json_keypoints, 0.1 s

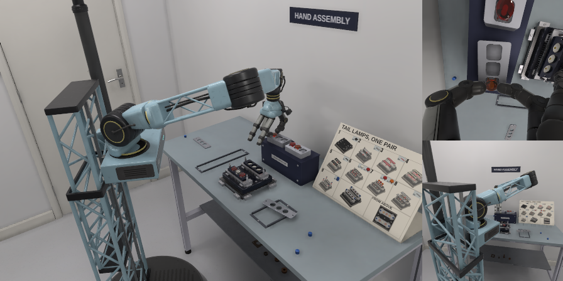R 680 257 153, -1 -1 -100, -82 -57 1, 19, tips 0 -24 158, 30 123 158, 0 18 160, -30 123 158. Base. Camera 405 -1268 936, -1 89 -46, 99 -4 -10
{"arm": {"points": [681.1, 257.7, 272.7, 696.6, 268.0, 152.6, 664.2, 245.6, 152.9], "thumb": [0.0, -24.4, 157.8], "index": [30.3, 122.9, 158.2], "middle": [0.0, 18.3, 160.0], "ring": [-30.3, 122.9, 158.1]}, "base": [0.0, 0.0, 0.000]}

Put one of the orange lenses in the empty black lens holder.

{"arm": {"points": [681.3, 257.8, 273.5, 690.1, 263.5, 153.4, 671.0, 250.2, 153.6], "thumb": [0.0, -21.1, 156.9], "index": [30.3, 116.4, 163.7], "middle": [0.0, 15.6, 158.6], "ring": [-30.3, 116.5, 163.7]}, "base": [0.1, 0.0, 0.000]}
